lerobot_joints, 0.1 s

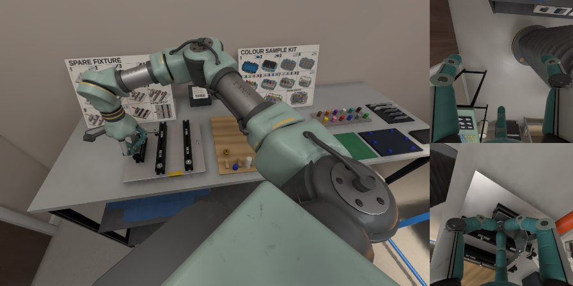R joints 98 20 -106 81 -108 93 -115, 559 -90 91, 0 0 -100, 84 -54 0, 15, tips 0 -16 132, 13 7 132, -13 7 132. L joints -3 127 24 125 -79 100 -79, 307 334 323, 0 0 -100, 0 -100 0, 142, tips 0 82 147, 71 -41 147, -71 -41 147. Torso joints 379. Base. Head -43 49. Camera 83 -51 551, 48 -45 -75, -68 -74 0
{"right_j1.pos": 97.7, "right_j2.pos": 19.6, "right_j3.pos": -105.9, "right_j4.pos": 81.4, "right_j5.pos": -108.5, "right_j6.pos": 93.1, "right_j7.pos": -115.4, "right_grip.pos": 10, "right_thumb_x.pos": 0.0, "right_thumb_y.pos": -16.3, "right_thumb_z.pos": 132.3, "right_index_x.pos": 13.2, "right_index_y.pos": 7.0, "right_index_z.pos": 132.1, "right_middle_x.pos": -13.3, "right_middle_y.pos": 7.2, "right_middle_z.pos": 132.0, "left_j1.pos": -2.5, "left_j2.pos": 127.4, "left_j3.pos": 23.9, "left_j4.pos": 124.8, "left_j5.pos": -79.4, "left_j6.pos": 100.1, "left_j7.pos": -79.5, "left_grip.pos": 100, "left_thumb_x.pos": 0.0, "left_thumb_y.pos": 82.0, "left_thumb_z.pos": 146.6, "left_index_x.pos": 71.1, "left_index_y.pos": -41.0, "left_index_z.pos": 146.5, "left_middle_x.pos": -71.1, "left_middle_y.pos": -41.0, "left_middle_z.pos": 146.5, "t1.pos": 379.1, "forward.pos": 0.0, "left.pos": 0.0, "turn_left.pos": 0.0, "pan.pos": -42.6, "tilt.pos": 48.8}

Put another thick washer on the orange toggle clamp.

{"right_j1.pos": 97.5, "right_j2.pos": 19.7, "right_j3.pos": -106.0, "right_j4.pos": 81.3, "right_j5.pos": -108.6, "right_j6.pos": 92.8, "right_j7.pos": -115.5, "right_grip.pos": 0, "right_thumb_x.pos": 0.0, "right_thumb_y.pos": -14.1, "right_thumb_z.pos": 130.9, "right_index_x.pos": 10.5, "right_index_y.pos": 5.0, "right_index_z.pos": 130.4, "right_middle_x.pos": -11.3, "right_middle_y.pos": 5.3, "right_middle_z.pos": 130.6, "left_j1.pos": -2.5, "left_j2.pos": 127.4, "left_j3.pos": 23.9, "left_j4.pos": 124.8, "left_j5.pos": -79.4, "left_j6.pos": 100.1, "left_j7.pos": -79.5, "left_grip.pos": 100, "left_thumb_x.pos": 0.0, "left_thumb_y.pos": 82.0, "left_thumb_z.pos": 146.6, "left_index_x.pos": 71.1, "left_index_y.pos": -41.0, "left_index_z.pos": 146.5, "left_middle_x.pos": -71.1, "left_middle_y.pos": -41.0, "left_middle_z.pos": 146.5, "t1.pos": 379.1, "forward.pos": 0.0, "left.pos": 0.1, "turn_left.pos": 0.0, "pan.pos": -42.6, "tilt.pos": 48.8}
